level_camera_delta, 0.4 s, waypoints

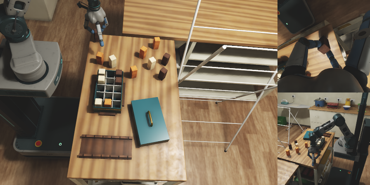R -154 924 921, 0 100 0, 95 0 33, 29, tips 0 -24 157, 126 0 136, 0 24 158, -126 0 136. Base. Camera 1011, 9 87 49, 100 -10 0

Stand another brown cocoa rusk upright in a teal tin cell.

R517432454500508500485t500503499i500500500m500495498 B500500500
